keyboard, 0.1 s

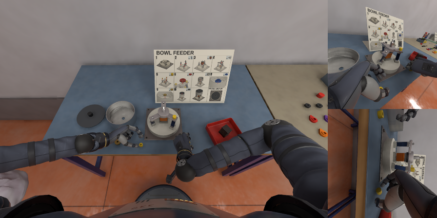R 118 659 260, 58 70 41, -58 0 81, 21, tips 15 20 124, 15 69 125, 6 43 74, -10 40 66, -21 39 59. L -119 610 251, 74 64 -20, -25 0 -97, 31, tips 15 -24 124, 24 -70 126, 7 -70 126, -10 -40 66, -21 -39 60. Base. Head 0 55. Camera 678, 0 82 57, 100 0 0

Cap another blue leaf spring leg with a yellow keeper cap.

R> f1 x4 thumb 0 5 0 index 1 -4 -1 ring 0 0 -1
